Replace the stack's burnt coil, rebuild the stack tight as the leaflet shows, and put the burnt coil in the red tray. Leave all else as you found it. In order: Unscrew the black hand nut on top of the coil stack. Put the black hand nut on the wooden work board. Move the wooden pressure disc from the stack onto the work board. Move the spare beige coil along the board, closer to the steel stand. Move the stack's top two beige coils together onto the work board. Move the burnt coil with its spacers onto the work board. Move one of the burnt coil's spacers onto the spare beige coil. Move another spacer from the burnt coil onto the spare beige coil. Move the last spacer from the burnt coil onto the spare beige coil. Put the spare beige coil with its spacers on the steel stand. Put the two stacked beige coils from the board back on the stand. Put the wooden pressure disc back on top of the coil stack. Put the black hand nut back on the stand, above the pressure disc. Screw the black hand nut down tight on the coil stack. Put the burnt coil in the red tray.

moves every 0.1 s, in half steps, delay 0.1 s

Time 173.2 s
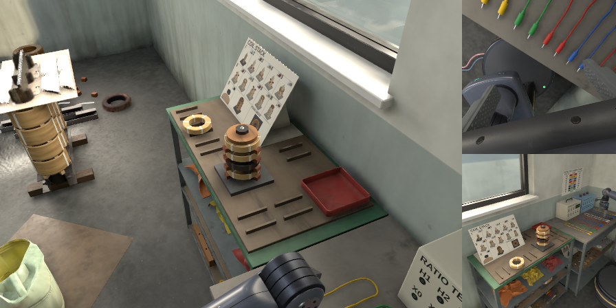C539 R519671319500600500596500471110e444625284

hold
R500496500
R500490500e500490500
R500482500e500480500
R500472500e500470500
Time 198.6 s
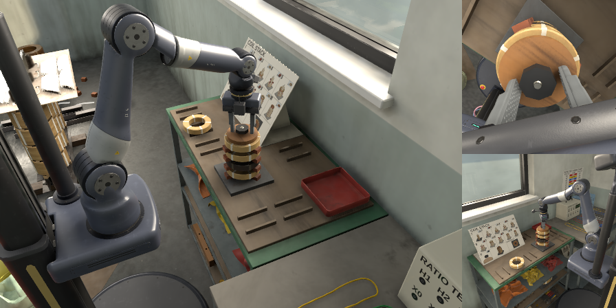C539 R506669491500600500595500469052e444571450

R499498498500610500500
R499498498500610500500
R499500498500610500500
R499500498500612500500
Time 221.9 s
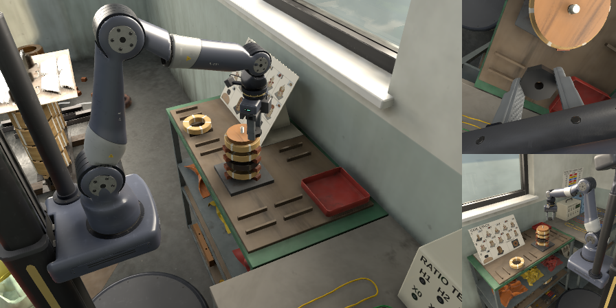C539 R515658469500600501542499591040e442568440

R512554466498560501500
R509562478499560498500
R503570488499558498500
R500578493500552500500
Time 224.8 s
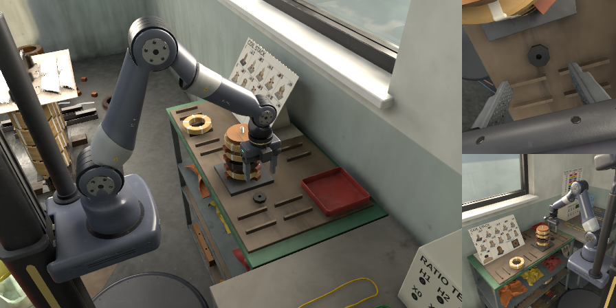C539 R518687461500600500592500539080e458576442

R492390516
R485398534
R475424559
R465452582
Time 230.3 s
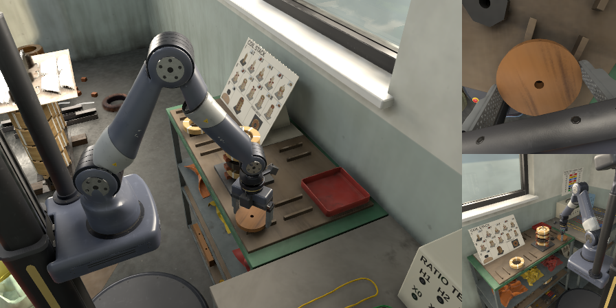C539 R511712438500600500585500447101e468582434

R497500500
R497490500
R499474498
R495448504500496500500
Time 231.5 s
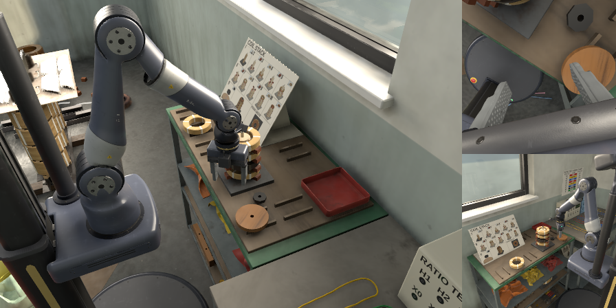C539 R492690459500600500597499475074e441568439

R427500598501468502500
R432500602501470502500
R434500605501470502500
R438500607501470502500
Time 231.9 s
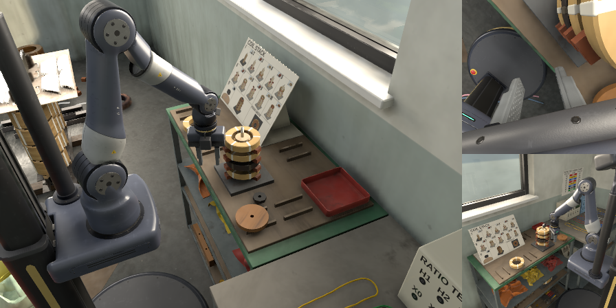C539 R477690480500600499600500498042e435567446

R442500612503470500500
R449500614503470500500
R454500615501470502500
R460500616501470502500
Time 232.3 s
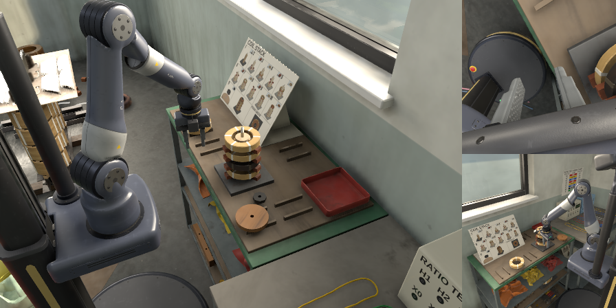C539 R464690504501600500598499521042e432569457

R466500617501468502500
R469500621501468502500
R474502621501470502500
R475508619503470500500
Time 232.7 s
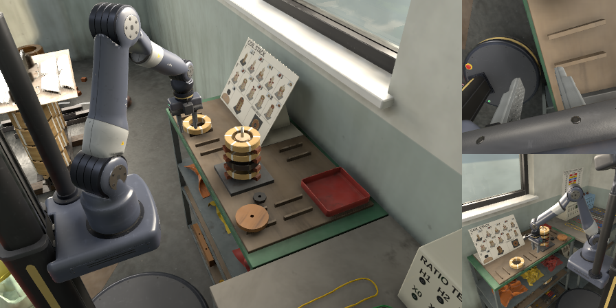C539 R456690529500600499590500543042e431575472

R479516614503472500500
R483524593500478500500
R489526561500488500500
R495520529
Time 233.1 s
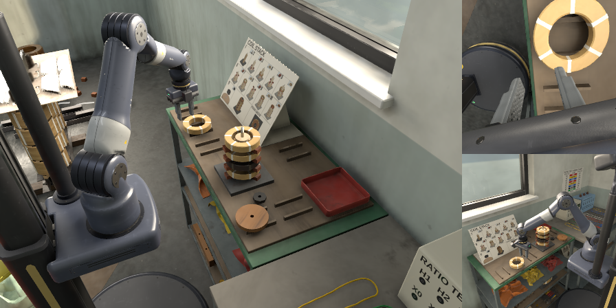C539 R451693553500600499580501560042e431586487

R499508508503500500500
R500502500
hold
hold
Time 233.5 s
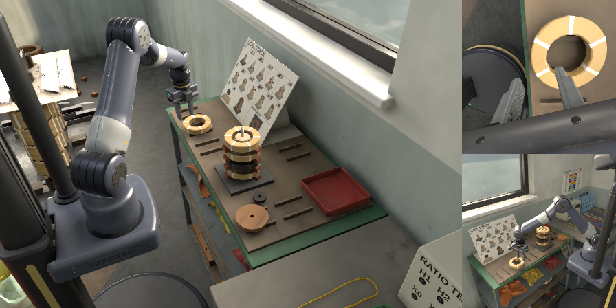C539 R451696557500600500579500561042e431590491

R502522499
R502546499
R500562500503500500500
R499566498
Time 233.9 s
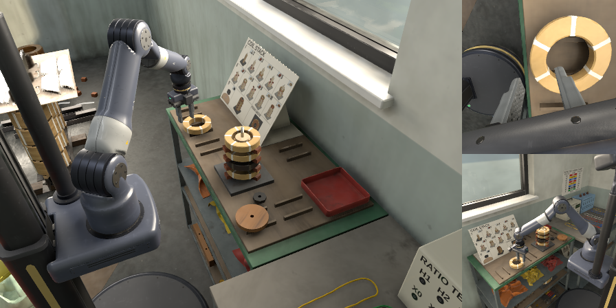C539 R451701558500600500579500561042e432592493

R500550497
R500526497
hold
R499500498
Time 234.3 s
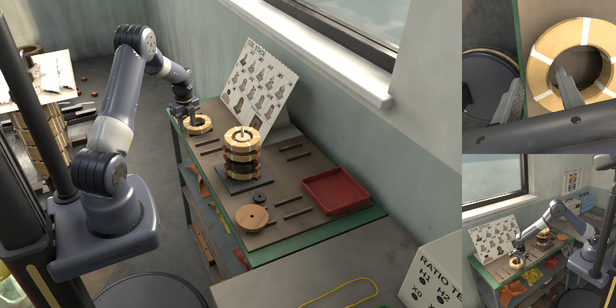C539 R451712558500600501579500561042e433597497

hold
R500498500500500500469
hold
hold
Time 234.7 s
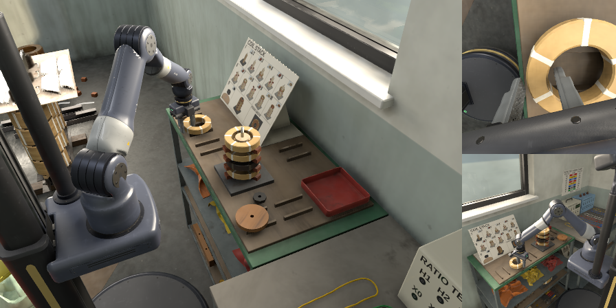C539 R451712558500600501579500561035e433597497

hold
hold
hold
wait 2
R499488496
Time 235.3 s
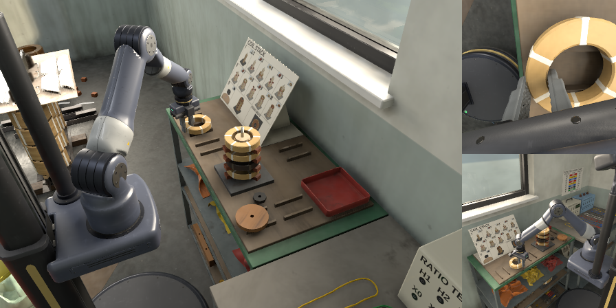C539 R451712558500600501579500561024e433597497

R501474492500502500500
R507454480502512499500
R512444463502522499500
R514454446502528499500
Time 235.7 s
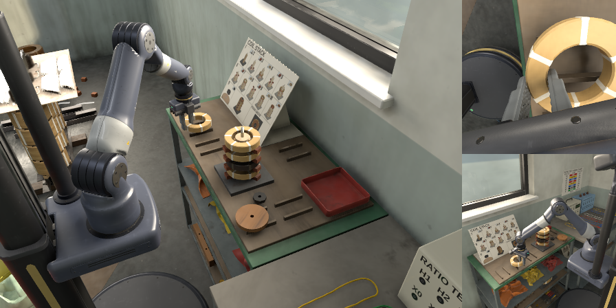C539 R451708556499600500581501558024e433594494

R519470433500532497500
R520484427500534497500
R520494427500536497500
R520508430500536497500
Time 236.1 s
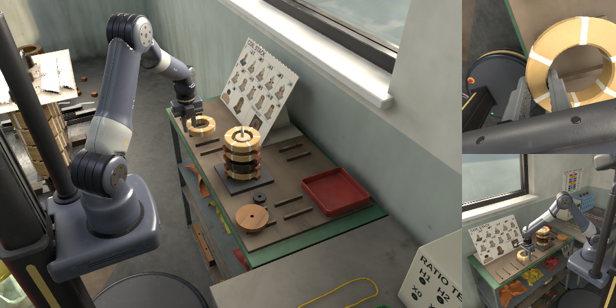C539 R456702541499600500594501534024e434585485

R517520439500530497500
R511532459499520498500
R506536478499512498500
R502528489
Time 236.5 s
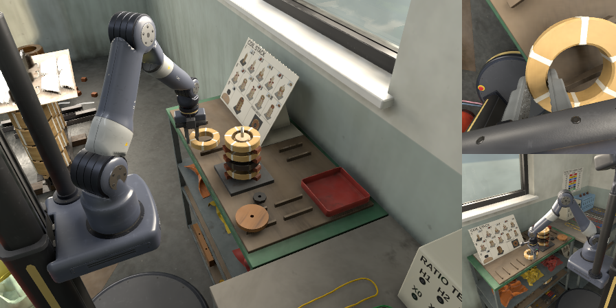C539 R459708530499600500599501515024e437584481

R501512494
hold
hold
hold
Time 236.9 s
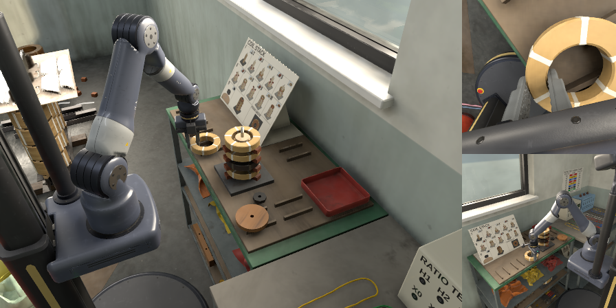C539 R459712529500600500599500514024e438585483

R499494498500500500500
hold
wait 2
R500500497502500499518
hold
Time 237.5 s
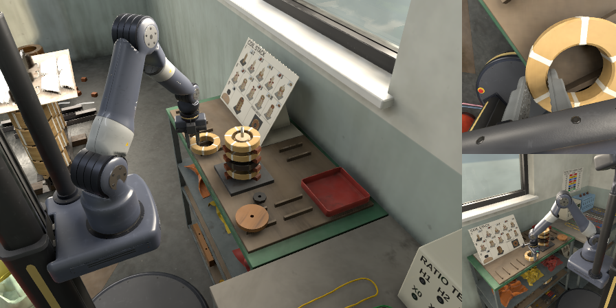C539 R459712529499600500599501514024e438585483

hold
hold
R500494497499500498500
R500482497
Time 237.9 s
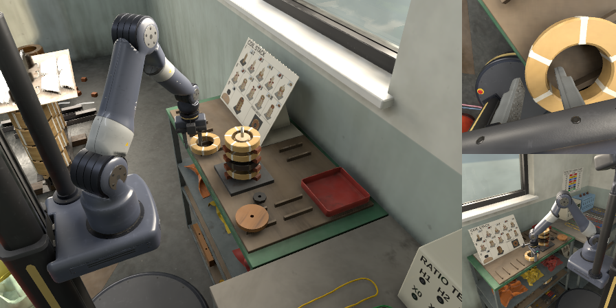C539 R459712529500600501599500514042e438585483

R502466496497504492500
R508454494495508476500
R514450489491512462487
R519454483489516453500
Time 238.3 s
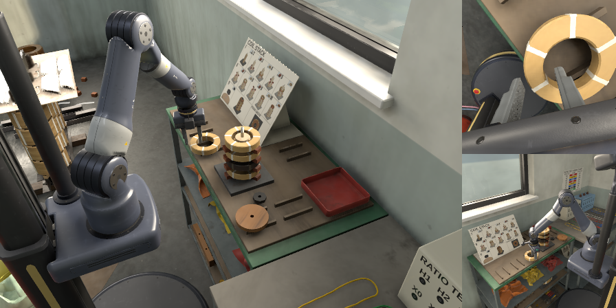C539 R460705529508600498599492511042e434582480

R525460476488518448500
R529466473489520446500
R533472467488520444500
R535480463488518444500
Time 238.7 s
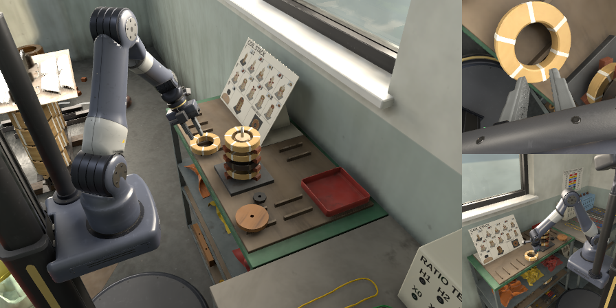C539 R465697524543589487590456500029e426580480

R537484462488518444500
R537484459488520444500
R535484461488520444500
R533484460489518446500
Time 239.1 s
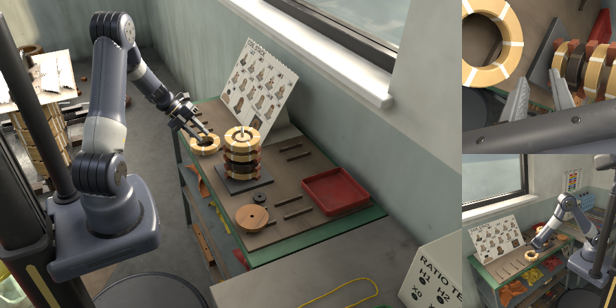C539 R473693517573563471564423494029e423585488

R531482459488520444500
R531482461487520447500
R533484465488518448500
R538486461489516453500
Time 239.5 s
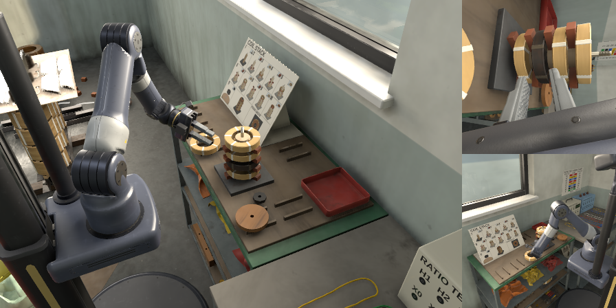C539 R480689509586527456528404495029e424597499

R538490464492512463500
R534494469494508479500
R525496481
R513498490499500498500
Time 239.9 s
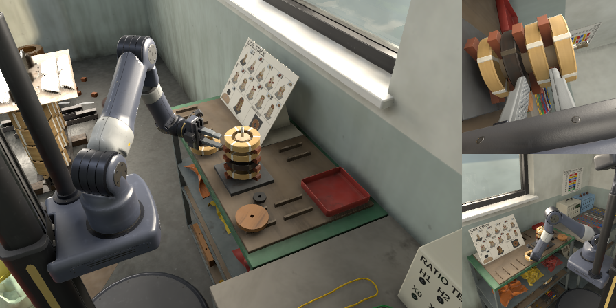C539 R488687502585501447501400500029e431607505

hold
hold
hold
R502498499
R504496499
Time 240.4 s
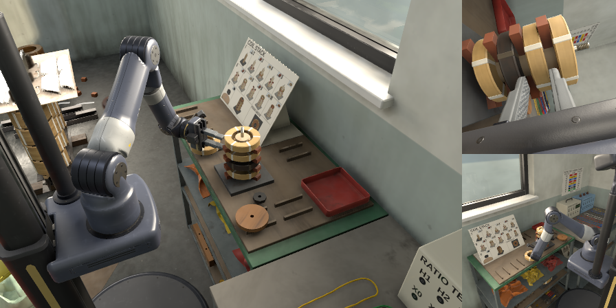C539 R490687501585500447500400500029e433608505

R514496495
R523496487
R533498480
R535500476
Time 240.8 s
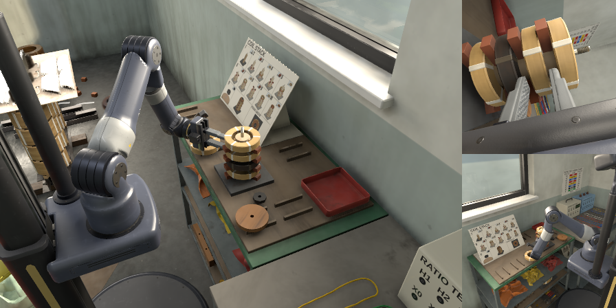C539 R493686500585500447500400500029e435607504

R525500481
R516498488
hold
R502500496
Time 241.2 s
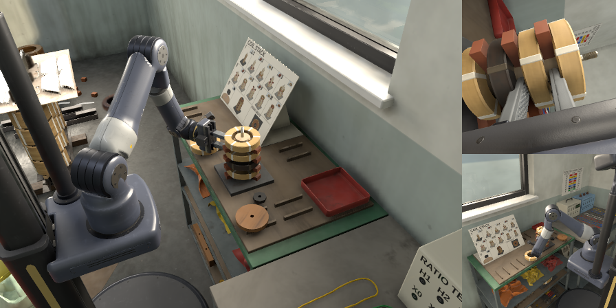C539 R498686497585500447500400500029e439607502

R499500498502500499482
hold
hold
hold
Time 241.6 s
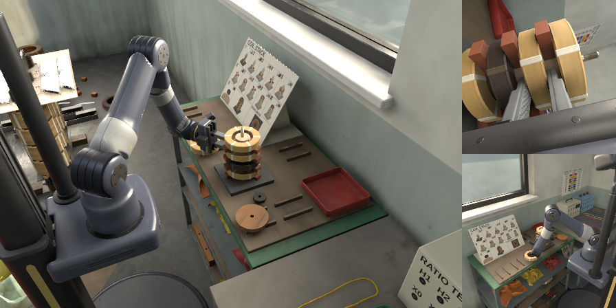C539 R499686497585500447499400500024e440607502

hold
hold
R500486497
R500470497
R499436498499500498500
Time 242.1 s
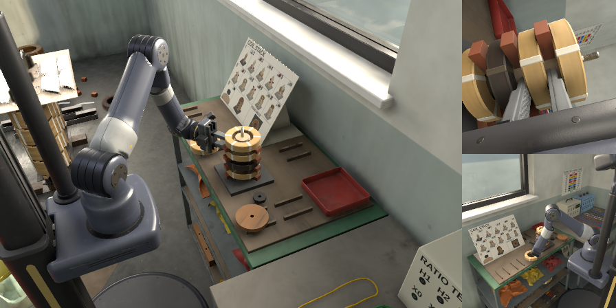C539 R499686496585502447502400499024e439606501

R499404498
R499390498
R495388504
R479408526497494492500
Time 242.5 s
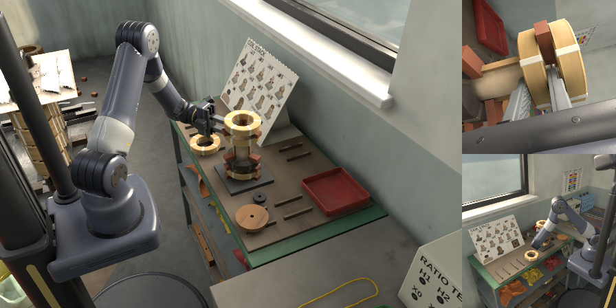C539 R499668497585503447503400498024e436593492

R463434551497488492500
R449466572495480494500
R443490581498476494500
R440508586498474494500
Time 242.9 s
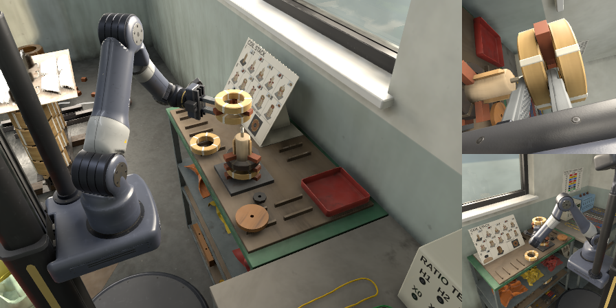C539 R490657509590503457503400499024e428586487

R443516586498474494500
R446524584498474494500
R446528584500474493500
R446532584500474493500
